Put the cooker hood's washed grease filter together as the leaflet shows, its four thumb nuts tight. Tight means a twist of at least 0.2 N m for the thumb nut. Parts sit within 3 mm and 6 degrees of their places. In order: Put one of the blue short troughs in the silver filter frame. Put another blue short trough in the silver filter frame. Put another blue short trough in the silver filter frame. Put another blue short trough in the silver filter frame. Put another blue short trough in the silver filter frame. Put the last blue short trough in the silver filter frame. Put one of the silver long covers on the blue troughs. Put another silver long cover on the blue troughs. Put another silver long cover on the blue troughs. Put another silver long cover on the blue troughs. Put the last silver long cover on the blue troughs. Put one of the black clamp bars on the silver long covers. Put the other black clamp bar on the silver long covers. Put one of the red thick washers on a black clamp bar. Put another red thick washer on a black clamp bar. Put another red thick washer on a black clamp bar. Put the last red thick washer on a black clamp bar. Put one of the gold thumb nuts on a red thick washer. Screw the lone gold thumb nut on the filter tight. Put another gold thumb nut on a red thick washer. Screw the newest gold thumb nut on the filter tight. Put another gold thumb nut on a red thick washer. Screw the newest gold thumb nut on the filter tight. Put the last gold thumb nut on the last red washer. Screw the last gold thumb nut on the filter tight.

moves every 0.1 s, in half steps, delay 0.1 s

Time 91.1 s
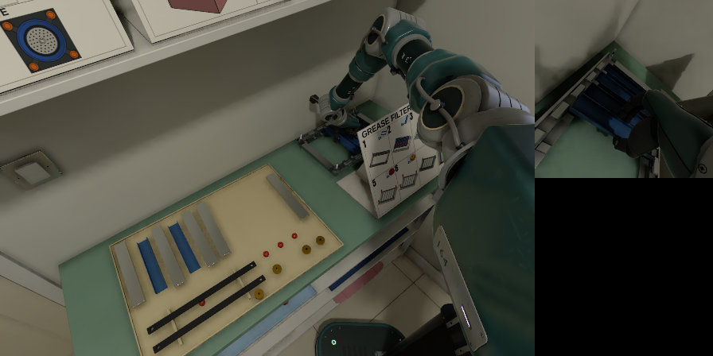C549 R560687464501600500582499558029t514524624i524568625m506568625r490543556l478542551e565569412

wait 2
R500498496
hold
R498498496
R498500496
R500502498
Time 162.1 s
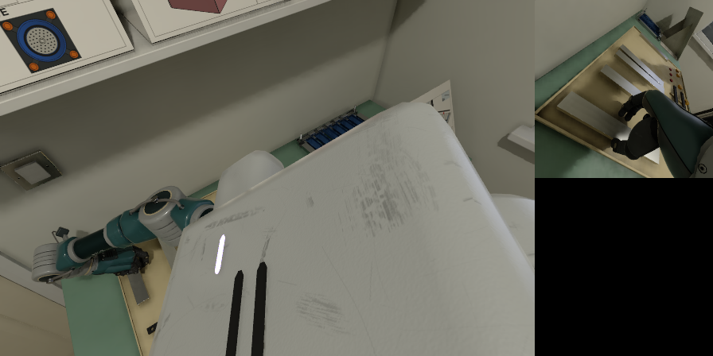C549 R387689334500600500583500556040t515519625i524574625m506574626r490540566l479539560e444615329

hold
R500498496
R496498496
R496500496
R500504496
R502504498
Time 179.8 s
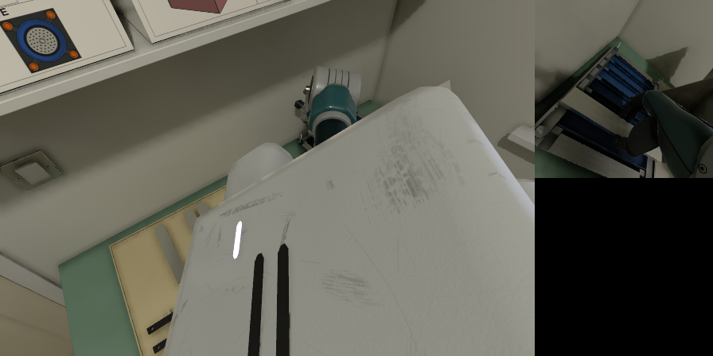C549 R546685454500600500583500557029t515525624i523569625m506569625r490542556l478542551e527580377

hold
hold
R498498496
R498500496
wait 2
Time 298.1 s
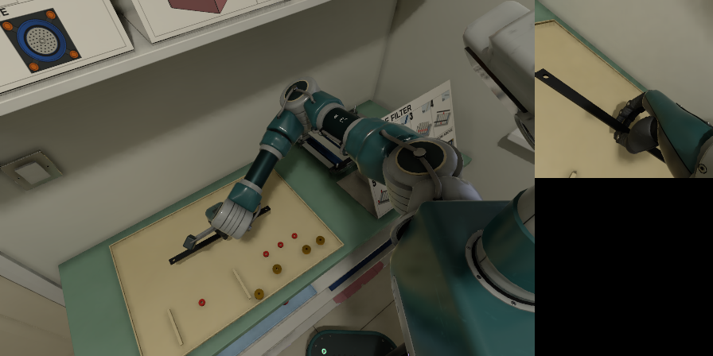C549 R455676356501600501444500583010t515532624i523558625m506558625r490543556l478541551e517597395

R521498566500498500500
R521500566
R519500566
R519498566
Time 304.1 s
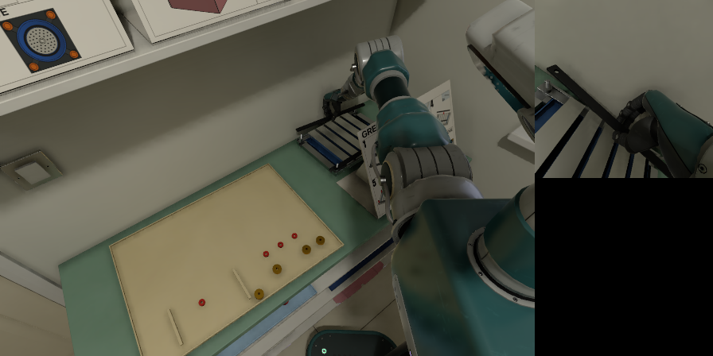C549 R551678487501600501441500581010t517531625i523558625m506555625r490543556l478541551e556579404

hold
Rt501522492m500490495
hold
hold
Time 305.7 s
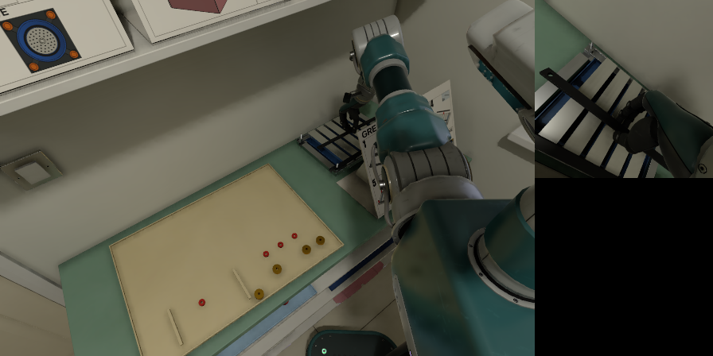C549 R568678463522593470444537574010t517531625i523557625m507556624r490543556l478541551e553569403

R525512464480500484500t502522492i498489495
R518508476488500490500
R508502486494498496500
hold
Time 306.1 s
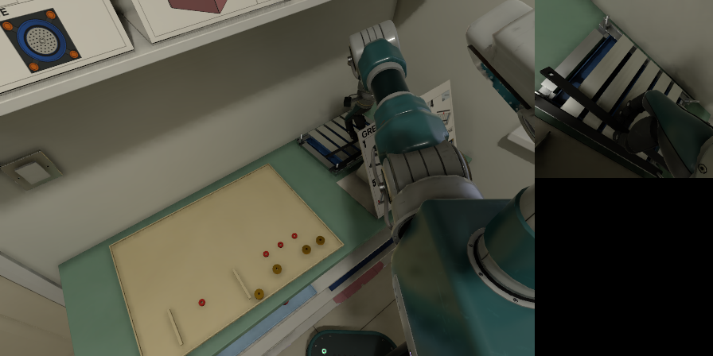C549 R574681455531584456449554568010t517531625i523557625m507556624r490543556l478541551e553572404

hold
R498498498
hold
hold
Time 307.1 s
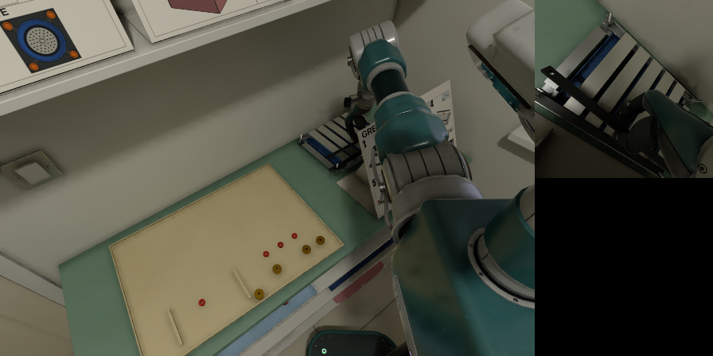C549 R574681454532584456449555567010t517531625i523557625m507556624r490543556l478541551e553572404

hold
R500500496
R504502494500498502500
R506504490498494502500t503522492
R508506490498494502500
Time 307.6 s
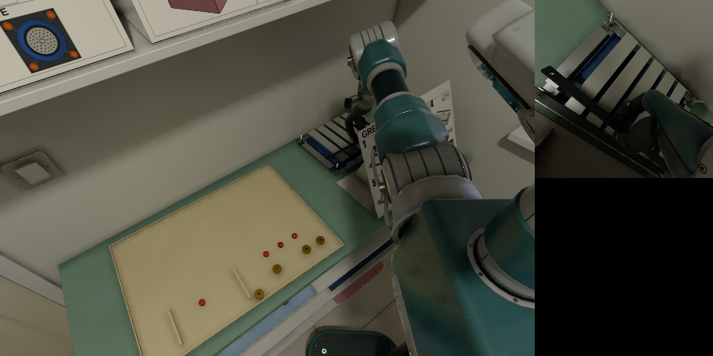C549 R574682454532584456448554566010t517531625i523557625m507556624r490543556l478541551e553572404

R508506490500494502500
R506506490500494502500
R506506490
R506504492498496500500
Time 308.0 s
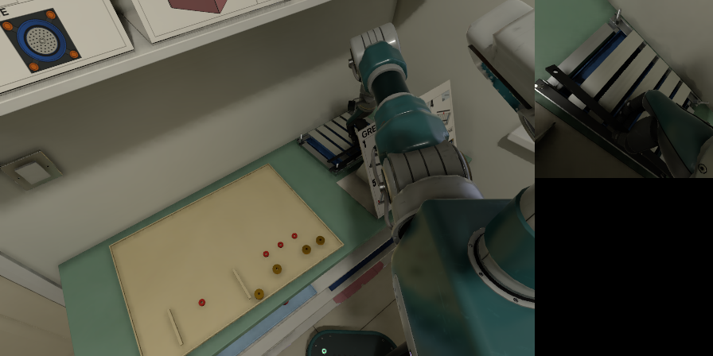C549 R575684453533584457444554563010t519531625i523558625m507555624r490543556l478541551e553573404

hold
hold
hold
R500498496500500502500
R500498494498498504500
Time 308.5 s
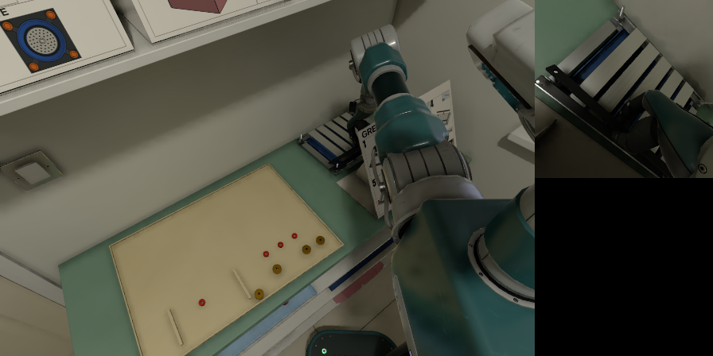C549 R576684452533584457443555562010t519531625i523558625m507555624r490543556l478541551e554574404

R502498492498496504500
R502498490t500522492
R502498490
R504496492
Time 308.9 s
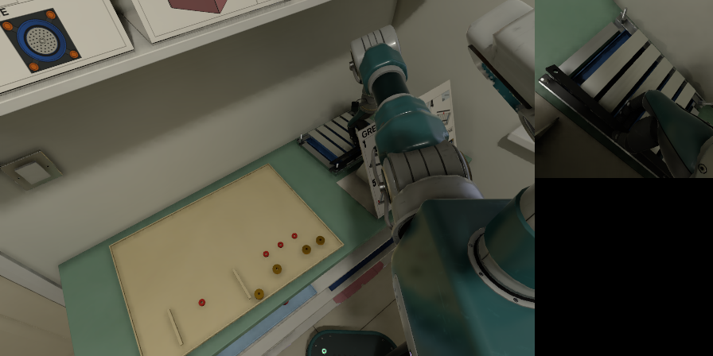C549 R576684451532584456441554560010t519531625i523558625m507555624r490543556l478541551e554575404

R504498492
R504498492
R504498492
R504498492
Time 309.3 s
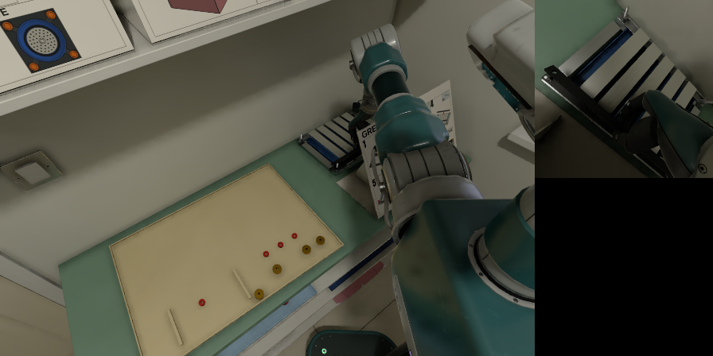C549 R577684450532584456441554560010t518531625i523558625m507555624r490543556l478541551e554574404

R504500490
R504500490
hold
R504500490
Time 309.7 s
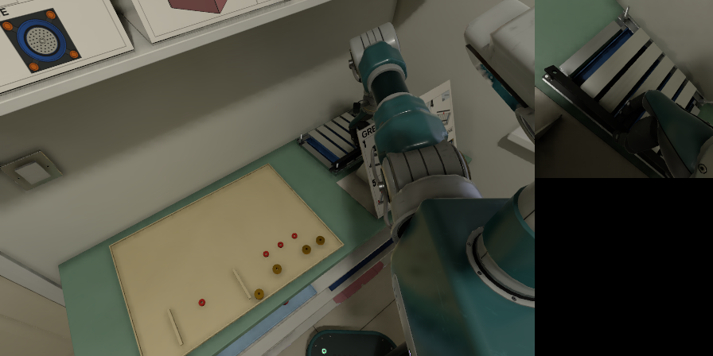C549 R577684450532584457441554560010t518532624i523558625m507556624r490543556l478541551e554573404

Rt501520493i498487495
hold
hold
Rt501524491i497484494m498487493
R504500490500502498500t502527490i497483493m498486492
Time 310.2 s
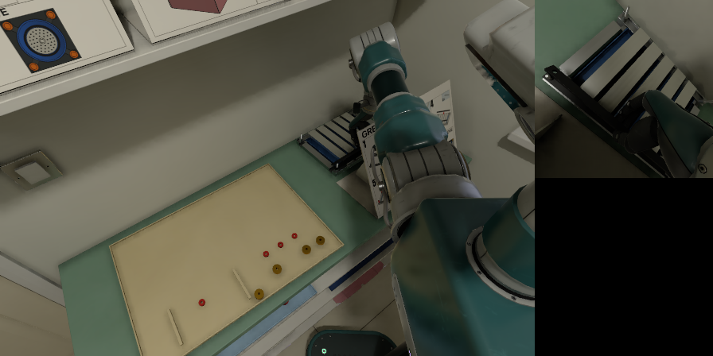C549 R577684450532584457441554561010t518532624i524558625m507556624r490543556l478541551e554573404

R506500488500504498500t502527489m499485491
R508500486500506498500i497482492m500484491
R508500486500506498500
R508500484502504496500m496485492
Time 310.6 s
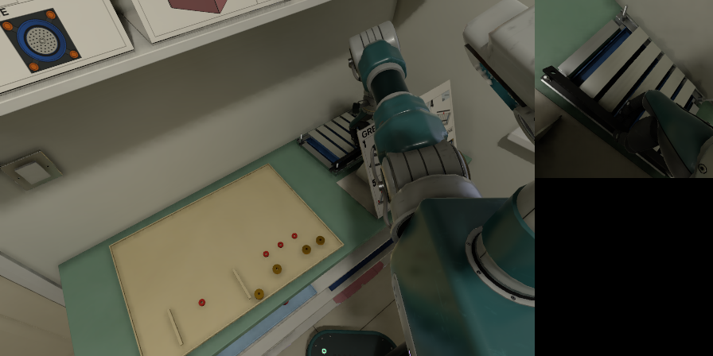C549 R577684450532584456443554562009t518533624i525558625m509557624r490543556l478541551e553572404

R508500484502504496500
R510500482500506498500
R510500484500504498500
R510500484500502498500
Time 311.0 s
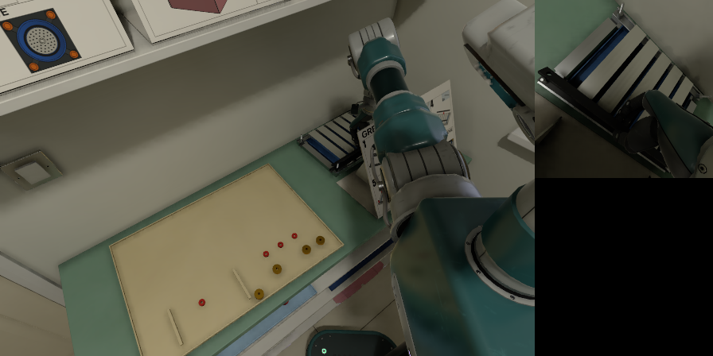C549 R578684449532584457447554565010t518533624i525558625m509557624r490543556l478541551e553571404

R510500486
hold
hold
hold
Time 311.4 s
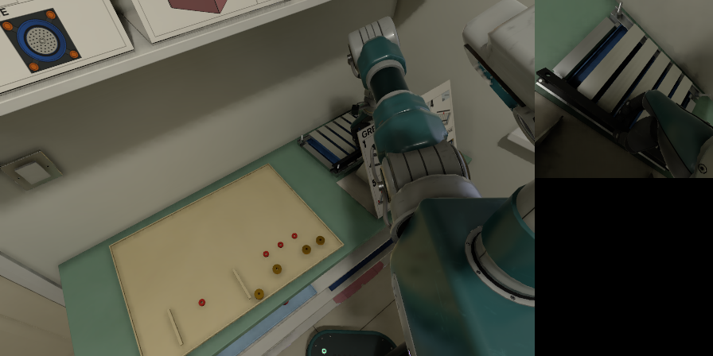C549 R578684448532584457448554566010t518533624i525558625m509557624r490543556l478541551e553570403

Rt503526489i495481491m496483491
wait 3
R508500486
R510500486500502498500
R512500484
R512500484500502498500
R512500486500502498500t504526490
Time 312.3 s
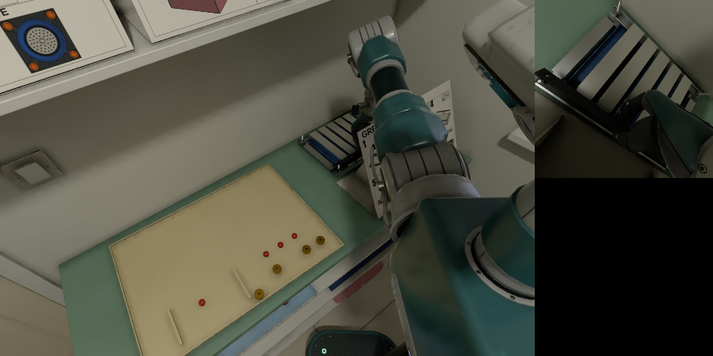C549 R579684447532584457449554567009t518533624i525558625m509557624r490543556l479541551e552570403

R510500486500502498500
R512500486500502498500
R506498492t498532486i496489496m497491496
Rm497493498
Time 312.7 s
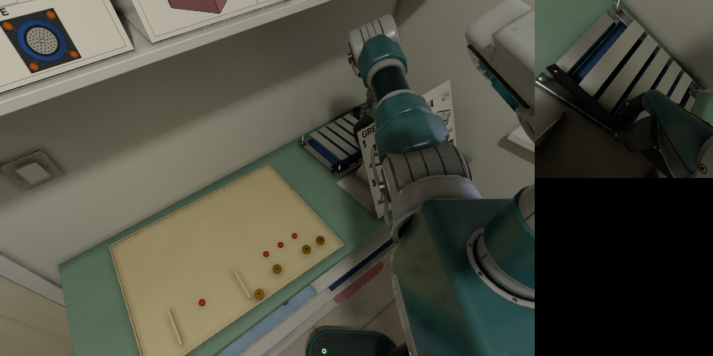C549 R580684446532584457450554568006t521533624i525556624m508552622r490543556l479541551e552569403

R500500498500500500500m498492497
R498500500t499529486i498485494m499490495
hold
hold
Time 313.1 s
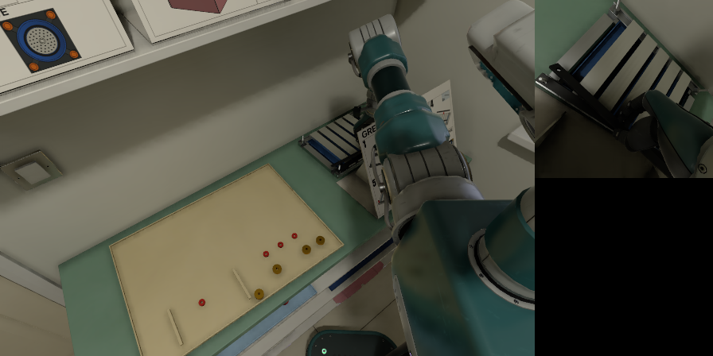C549 R580684446532584457450554568006t519535624i523558625m507555624r490543556l479541551e552569403

hold
hold
R498490498
R496478500
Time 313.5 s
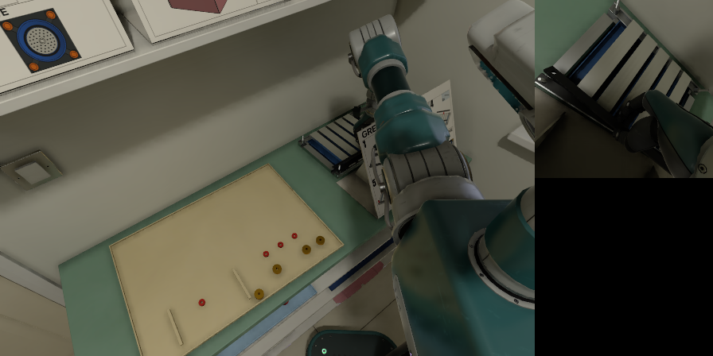C549 R580684446532584456450554568006t519534624i524557625m507554624r490543556l479541551e552569403

R490470510504498504500
R484470522508498508500t500528487i497486494m498487493
R477476534510498512500
R473484540512498514500
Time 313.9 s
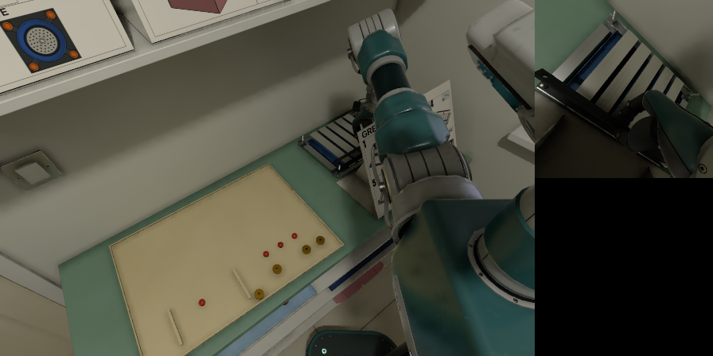C549 R578679449530586459448551569006t517535624i524557625m508557625r490543556l479541551e551566403

R471494541516498514500
R469500541518498514500
R469502537518498514500
R469502535518500514500t502528488m497485492
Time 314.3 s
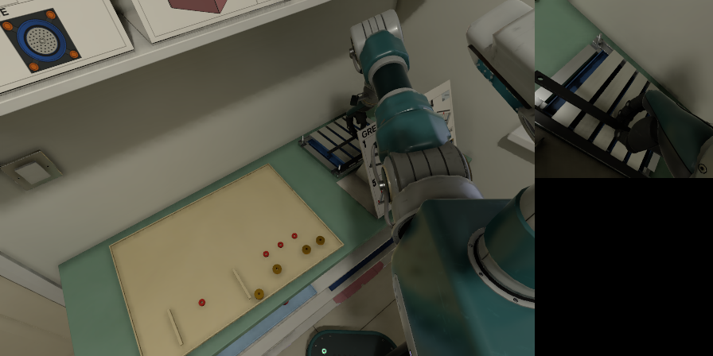C549 R572678459522593469443538573006t516535623i525557625m508557625r490543556l479541551e553567403

R469504537520500514500
R467504539520500514500
R467506537520500514500
R469506537520498514500t504528487
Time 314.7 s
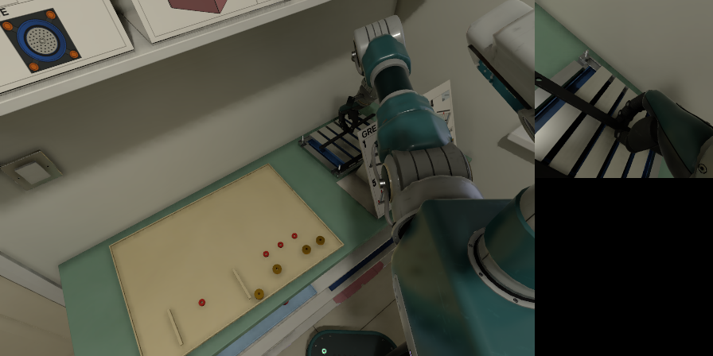C549 R564679468512598482440522577006t516535624i525556625m509557625r490543556l479541551e555570403

R469506537518498514500
R469504537518500512500
R476504526514500510500
R486500516510500506500
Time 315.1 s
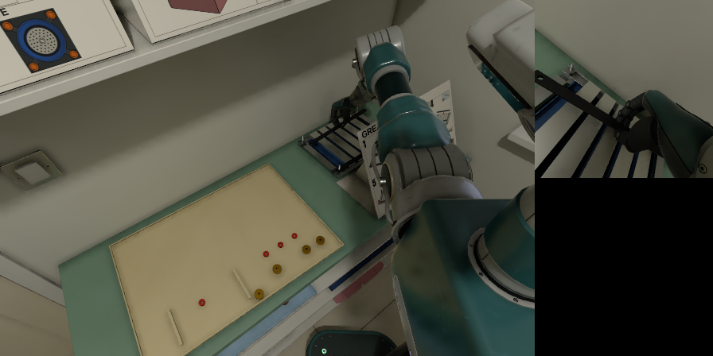C549 R557681477503600495438505578006t517535624i525556625m509557625r490543556l479541551e556575404

hold
R498496498502500502500
hold
R500498496
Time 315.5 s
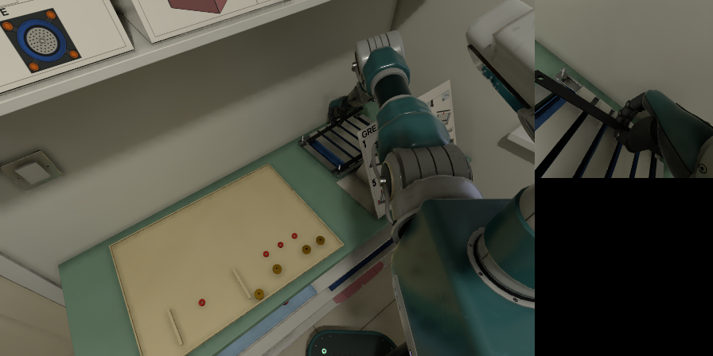C549 R556681480500600500438500578006t517535624i525556625m509557625r490543556l479541551e556577404

Rt504528487m496484491
hold
hold
R502498496
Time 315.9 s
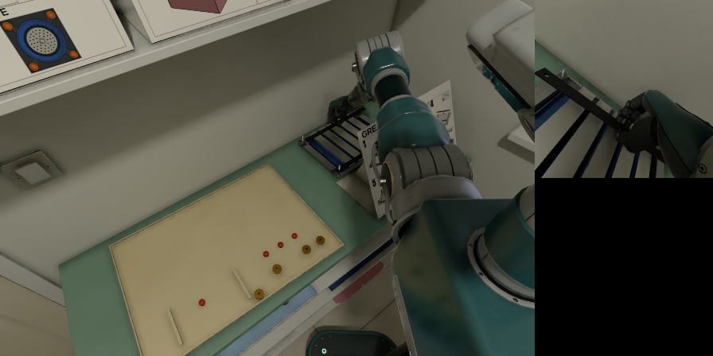C549 R556681480500600500438500578006t518535624i525557625m503555624r490543556l479541551e556577404

Ri496485494m503489494
hold
Rt499529487
hold
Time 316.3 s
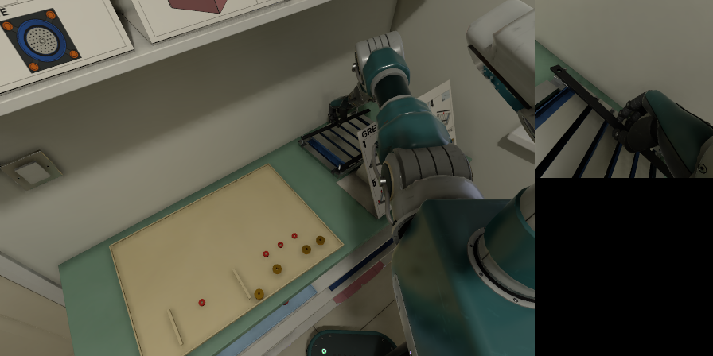C549 R556681480500600500437500578006t520535624i523557625m503554623r490543556l479541551e556577404

Rt499515495i499492497m501494497
Rt501500500i501500500m500499500
Rt500499500i500501500m500501500
R500498496t500499500i500502500m499502500
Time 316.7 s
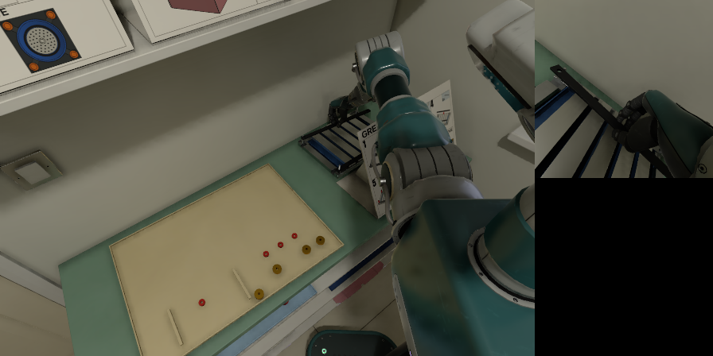C549 R556681480500600500437500578008t521532624i524558625m503554624r490543556l479541551e556577404

hold
hold
Rt500501499m500499499
Rt498501500m501501500r500499503l500499502
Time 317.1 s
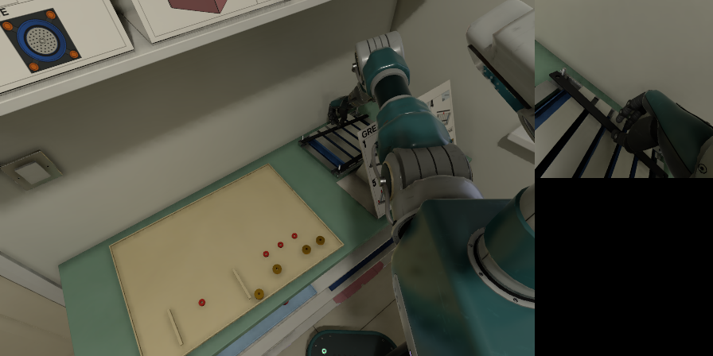C549 R556681480500600500438500578011t520532624i524560625m502556624r490543556l479541551e556577404

Rt497501500m502503501r500499505l500499504
Rt496501500i500501500m503504501r500499505l500498505
Rr500499506l500499505
Rt498500500m502502501r500499505l500499504
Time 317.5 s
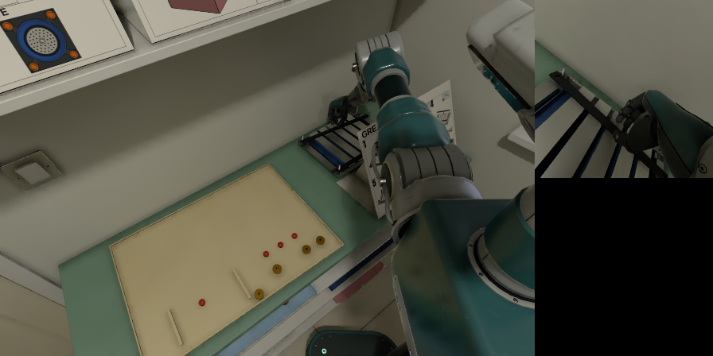C549 R556681480500600500438500578012t517533624i524560625m505559625r490542561l479540556e556577404

Rr500499504l500500503
R500500494500506500500t499494500i500506500m501506500r500499502
R498504494500516500500m500506500
R496508494502522500500
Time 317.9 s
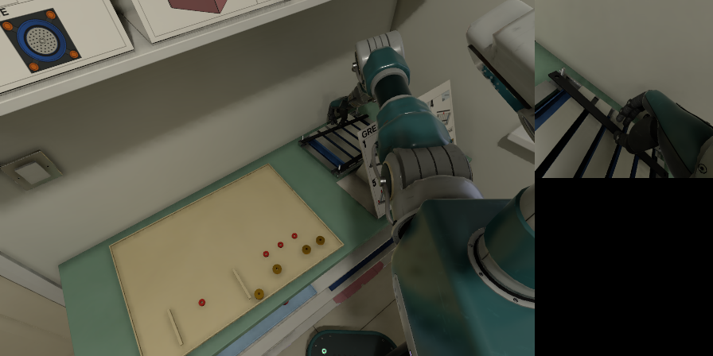C549 R556681479500600500440500580018t515530624i524563625m506563625r490540565l479539559e556577404

R498510494502524500500
R500510494500520500500
R500510496500512500500
R500510498
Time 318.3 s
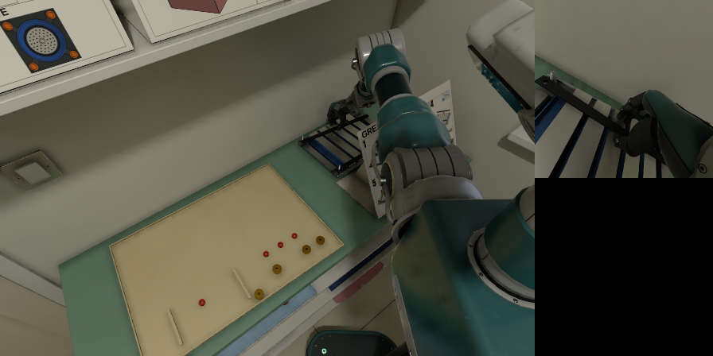C549 R555684479500600500453500588024t515527624i524567625m506566625r490540566l479539559e556575404

R500508496
R500504496
R500498496
hold
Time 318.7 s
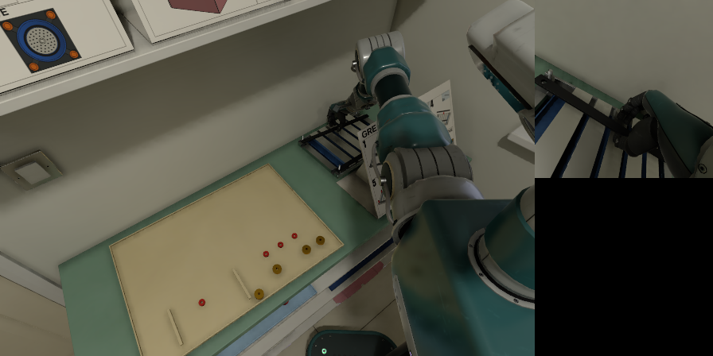C549 R555685479500600500454500589024t515527624i524566625m506566625r490540566l479539559e556577404

hold
R502498496
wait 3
R496496494
R494496490t500500501
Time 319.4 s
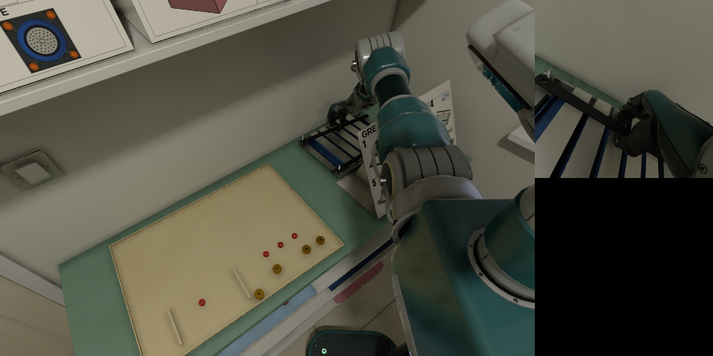C549 R556685479500600500454500589024t515527624i524566625m506566625r490540566l479539559e556577404

R490496490
R490498488
R490498488
R492500490t500500499
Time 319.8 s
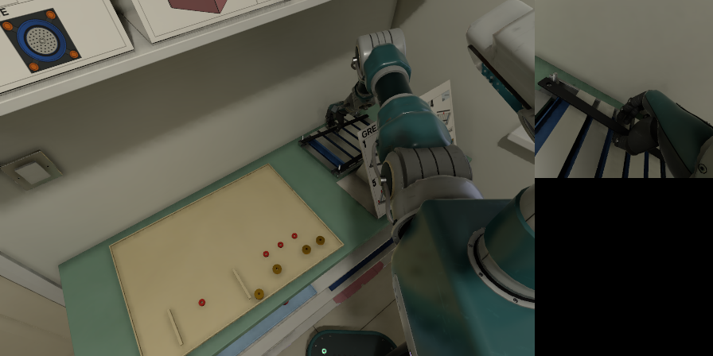C549 R554685478500600500454500589024t515527625i524566625m506566625r490540566l479539559e556575404

R492500492
R496502494
hold
R500502496
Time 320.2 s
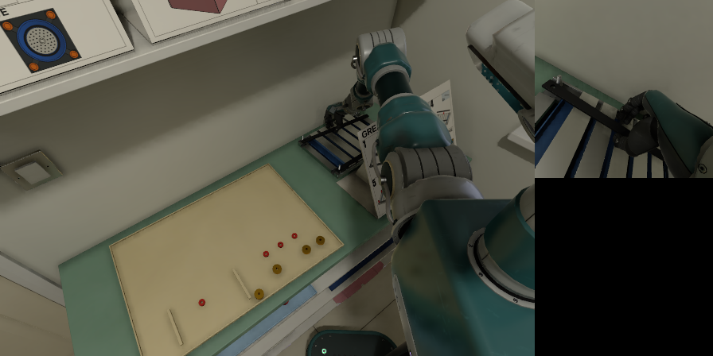C549 R552685478500600500454500589024t515527624i524566625m506566625r490540566l479539559e556575404

R500502494
R500502494
Ri500499500
Rt500505499i500497499m500497499r500500499l500500499
Rt501510498i499495499m500495499r500500497l500500497
Rt501512497i499495498m500494498
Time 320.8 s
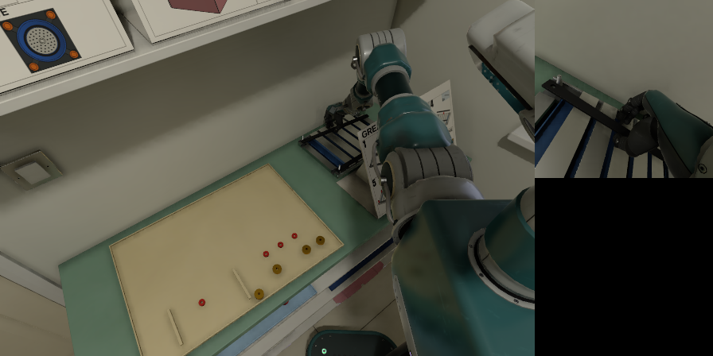C549 R552685478500600500454500589023t515528624i524565625m506566625r490540565l479539559e556575404

Rt501508498i499497499m500497499r500500497l501501497
Rt500501500i500499500m500499500r500500497l501501498
Rt500499501i500500501m500500501l500501498
Rl500500499
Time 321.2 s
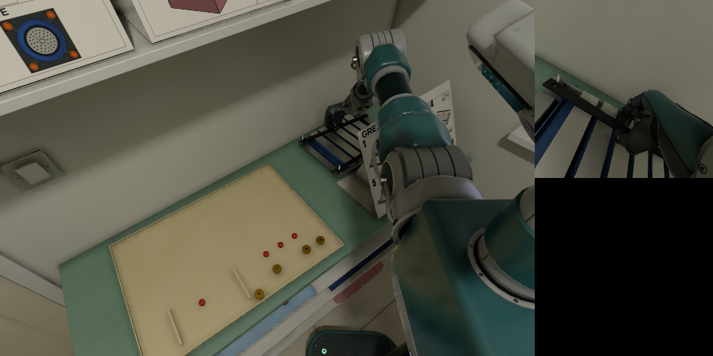C549 R552686477500600500454500589012t516535622i523562624m506562624r490540562l479540555e556575404

R500500496t500501500i500500499m500500499r500500501l500500501
R500502498t500500499i500500499m500501499
Rt500499499i500502499m500502499
Rt500498499i500503500m500502500
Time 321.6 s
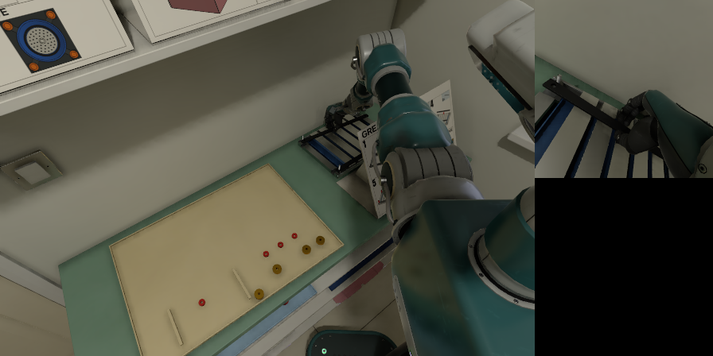C549 R552685478500600500454500589014t516533623i523562624m506562624r490540561l479540555e556575404

Rt500498500i500503500m500503500
Rt500498500i500501500
Rt500498501
Rt500497501m500501501
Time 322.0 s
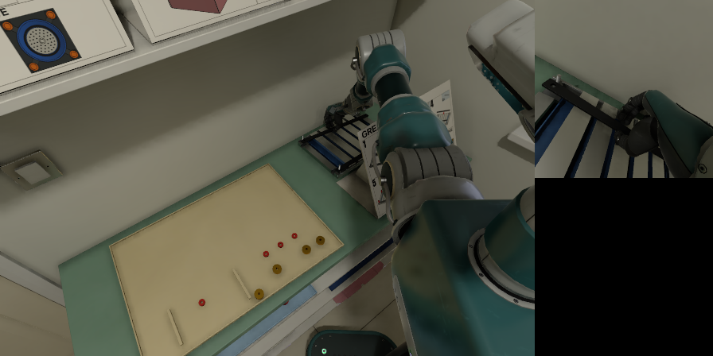C549 R552686478500600500454500589018t516532622i523565624m506565623r490540562l479540556e556575404

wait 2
Rt499497502i501502502m500500502r500500504l500499504
Rt499499502i501500502m500498502
Ri500499501m500498501
R500502494t500502501i500495500m500496501
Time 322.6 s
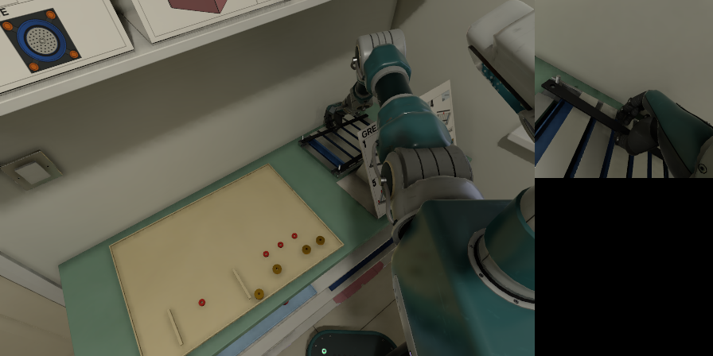C549 R552685478500600500454500589019t515531624i524566626m506564625r490540565l479539559e556575404

Rt500504500i500494500m500495500
Rt500504500m500495500
Rt500505500i500494500m500495500
R500502496t500500499m501500500
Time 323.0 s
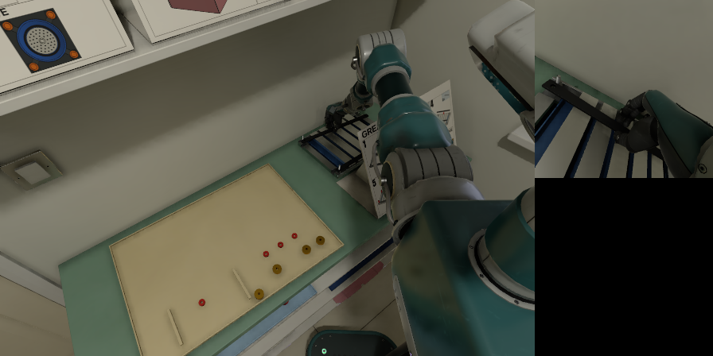C549 R552685478500600500454500589013t515532625i524561626m506560626r490540566l479539560e556575404

Rt500505498i499498499m500498499
Rt501510497i499497498m500497498r500500498l500500498
Rt501514496i499496498m500495498r500500497
Ri499495498l501500497
Rt500507498i499497499m500497499r500500497
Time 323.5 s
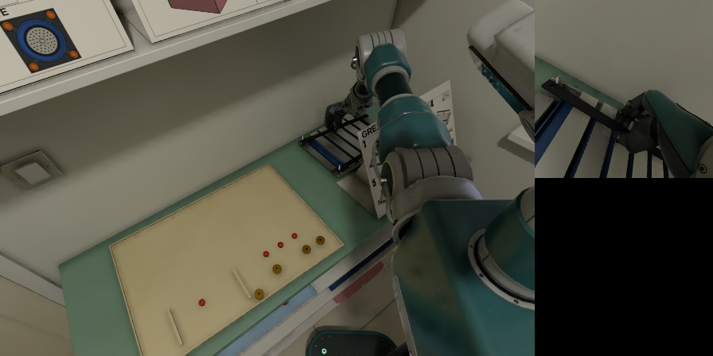C549 R552685478500600500454500589011t515533624i524559625m506559625r490540564l479539558e556575404

Rr500500497l500500498
Rr500501498
Rt501507498i500497499l499501499
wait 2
R500498496
hold
R500496496
R500492494
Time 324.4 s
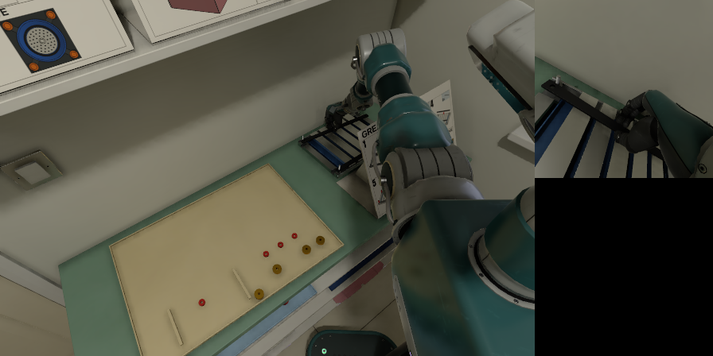C549 R552685478500600500454500589011t515533624i524559625m507559625r490541560l478540555e556575404

R500490494
R500492496t500504499
Rt500502500i500499500
Rt500503499i500498499m500498499
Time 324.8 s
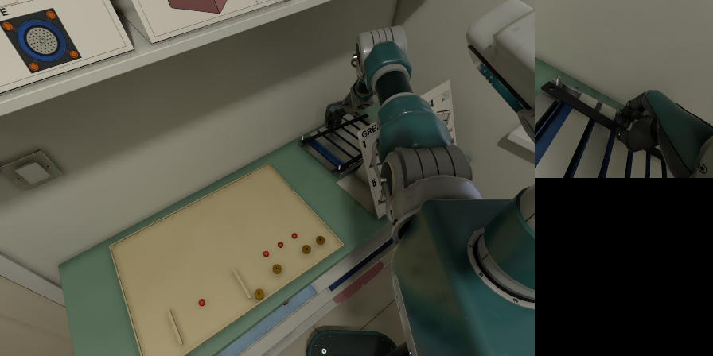C549 R552684478500600500454500589002t516540622i523556624m506557624r490541560l478540555e556574404

Rt500504499i499497499r500500499l500500499
Rt499498502i500499501m500497501r500499506l501499505
hold
Rt499498502i501499501m500498501
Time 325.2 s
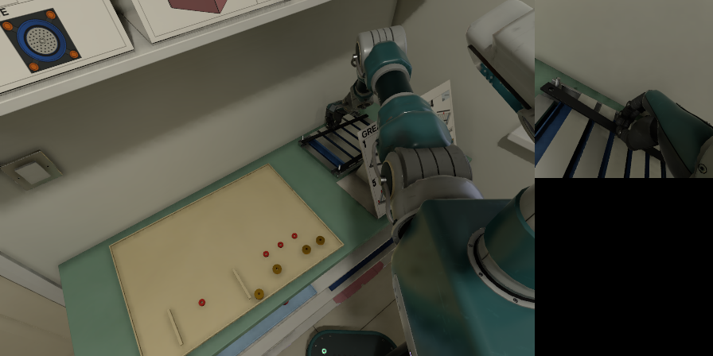C549 R552684478500600500454500589000t516542622i523555624m506555624r490541561l479540556e556573404

Rt500502501i500496501m500497501l500500501
Rt500504500i500496500m500497500
R502498496t500505498i499498499m500497499r500500499l500500499
R506492498t501507497i499498498r500500497l500500498
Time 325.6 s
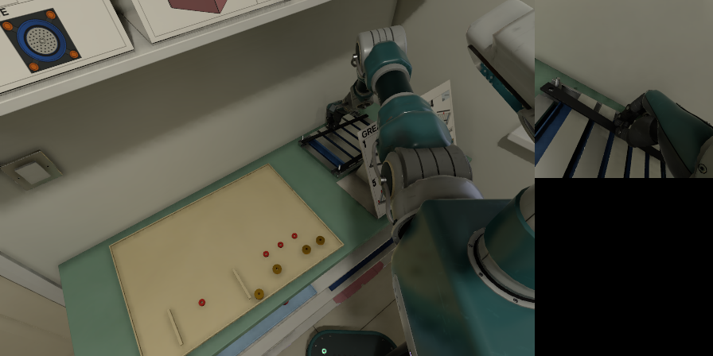C549 R552684478500600500454500589000t515540625i524552626m506551626r490540566l479539560e556573404

R510486502t501508497i499497498m499496498l500500497
R514484504t501509498i500496499m499495498r500500497
R512486502t501509498i499495499r500500497l500500498
R506492500t501510497m500495498l500500498
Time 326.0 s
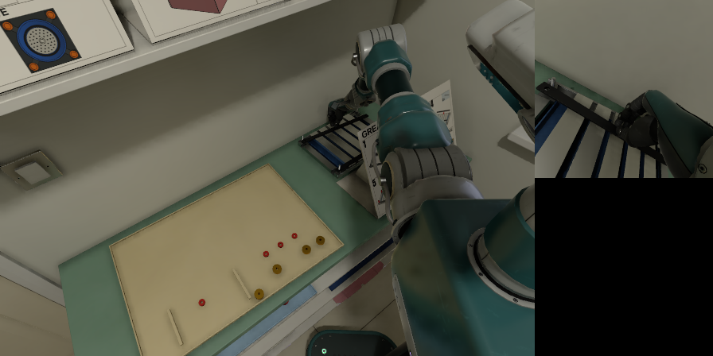C549 R554681479500600500454500589000t515543624i523552625m506550625r490540563l479539557e556573404

Rt501511496i498494498m500494497r500501497l500501498
Rt501512495l500501498
Rt501513495i499493497m499494497r500501498l500501498
R500498494t501514494m499493496r499501498l500501498
Rt501515494i498492497
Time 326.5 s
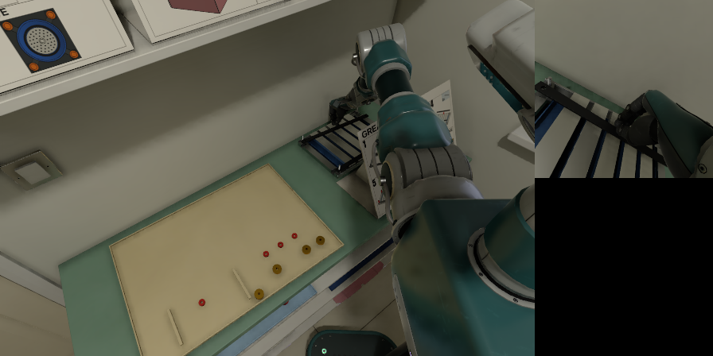C549 R555681480500600500454500589000t515544624i523551625m506550625r490541559l479540554e556573404

Rt501511496i499498499m500492495l500500499
Rt500494502i501512503m499490488
Rt499471504i497536503m498486471r500500502l501499501
Rt497451501i494547500m498491458r501498504l500500502
